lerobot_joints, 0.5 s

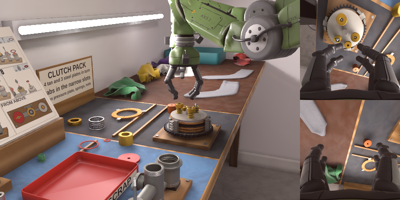R joints 21 -25 86 44 132 131 15, 455 -338 141, 1 0 -100, -12 99 0, 126, tips 18 -74 147, 18 74 147, -18 74 147, -18 -74 147. L joints -43 -10 64 52 51 -136 -75, 395 -100 121, 0 0 -100, 98 18 0, 34, tips 18 25 147, 18 -25 147, -18 -25 146, -18 25 146. Torso joints 789. Base. Camera 247 833 391, 25 -92 -29, -96 -26 -1
{"right_j1.pos": 20.6, "right_j2.pos": -25.3, "right_j3.pos": 85.9, "right_j4.pos": 43.9, "right_j5.pos": 132.4, "right_j6.pos": 131.3, "right_j7.pos": 14.6, "right_grip.pos": 100, "right_thumb_x.pos": 18.4, "right_thumb_y.pos": -73.8, "right_thumb_z.pos": 146.7, "right_index_x.pos": 18.4, "right_index_y.pos": 73.7, "right_index_z.pos": 146.7, "right_middle_x.pos": -18.4, "right_middle_y.pos": 73.7, "right_middle_z.pos": 146.7, "right_ring_x.pos": -18.4, "right_ring_y.pos": -73.7, "right_ring_z.pos": 146.7, "left_j1.pos": -43.5, "left_j2.pos": -9.9, "left_j3.pos": 64.1, "left_j4.pos": 52.4, "left_j5.pos": 50.6, "left_j6.pos": -135.6, "left_j7.pos": -75.2, "left_grip.pos": 27, "left_thumb_x.pos": 18.5, "left_thumb_y.pos": 25.0, "left_thumb_z.pos": 146.9, "left_index_x.pos": 18.4, "left_index_y.pos": -25.2, "left_index_z.pos": 147.0, "left_middle_x.pos": -18.4, "left_middle_y.pos": -24.9, "left_middle_z.pos": 146.3, "left_ring_x.pos": -18.4, "left_ring_y.pos": 24.8, "left_ring_z.pos": 146.4, "t1.pos": 789.0, "forward.pos": 0.0, "left.pos": 0.0, "turn_left.pos": 0.0}

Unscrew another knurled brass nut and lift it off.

{"right_j1.pos": 20.6, "right_j2.pos": -25.2, "right_j3.pos": 85.9, "right_j4.pos": 43.8, "right_j5.pos": 132.4, "right_j6.pos": 131.2, "right_j7.pos": 14.6, "right_grip.pos": 100, "right_thumb_x.pos": 18.4, "right_thumb_y.pos": -73.8, "right_thumb_z.pos": 146.7, "right_index_x.pos": 18.4, "right_index_y.pos": 73.6, "right_index_z.pos": 146.7, "right_middle_x.pos": -18.4, "right_middle_y.pos": 73.6, "right_middle_z.pos": 146.7, "right_ring_x.pos": -18.4, "right_ring_y.pos": -73.6, "right_ring_z.pos": 146.7, "left_j1.pos": -41.1, "left_j2.pos": -11.1, "left_j3.pos": 59.5, "left_j4.pos": 57.8, "left_j5.pos": 50.1, "left_j6.pos": -134.8, "left_j7.pos": -95.6, "left_grip.pos": 18, "left_thumb_x.pos": 18.5, "left_thumb_y.pos": 19.0, "left_thumb_z.pos": 145.9, "left_index_x.pos": 18.4, "left_index_y.pos": -19.2, "left_index_z.pos": 146.0, "left_middle_x.pos": -18.4, "left_middle_y.pos": -14.6, "left_middle_z.pos": 146.2, "left_ring_x.pos": -18.4, "left_ring_y.pos": 14.5, "left_ring_z.pos": 146.4, "t1.pos": 789.0, "forward.pos": 0.0, "left.pos": 0.0, "turn_left.pos": 0.0}
